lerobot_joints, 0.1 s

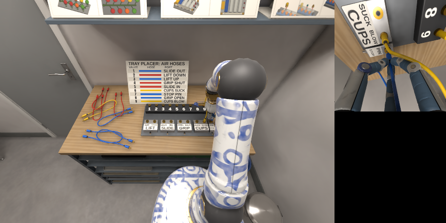R joints -1 28 -11 109 -15 38 45, 512 -124 102, 7 -26 -96, 75 -63 23, 4, tips 0 -11 148, 10 3 148, -6 6 146. Torso joints 593. Base. Head 0 50. Camera 17 151 733, 64 0 -77, 0 -100 0
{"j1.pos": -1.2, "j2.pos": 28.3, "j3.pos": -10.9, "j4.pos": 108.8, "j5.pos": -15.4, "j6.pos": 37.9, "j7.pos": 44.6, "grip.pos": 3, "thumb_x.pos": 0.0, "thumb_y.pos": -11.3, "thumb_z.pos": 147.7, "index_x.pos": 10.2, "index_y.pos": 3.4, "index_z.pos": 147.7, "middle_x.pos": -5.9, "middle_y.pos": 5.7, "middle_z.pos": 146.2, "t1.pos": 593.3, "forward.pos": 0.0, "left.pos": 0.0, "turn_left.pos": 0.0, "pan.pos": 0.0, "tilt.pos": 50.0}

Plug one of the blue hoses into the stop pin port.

{"j1.pos": -0.9, "j2.pos": 26.9, "j3.pos": -10.9, "j4.pos": 108.5, "j5.pos": -15.3, "j6.pos": 39.6, "j7.pos": 43.9, "grip.pos": 0, "thumb_x.pos": 0.0, "thumb_y.pos": -7.7, "thumb_z.pos": 146.3, "index_x.pos": 4.2, "index_y.pos": -3.9, "index_z.pos": 144.0, "middle_x.pos": 1.4, "middle_y.pos": 4.2, "middle_z.pos": 142.4, "t1.pos": 593.2, "forward.pos": 0.1, "left.pos": -0.1, "turn_left.pos": 0.0, "pan.pos": 0.0, "tilt.pos": 50.0}
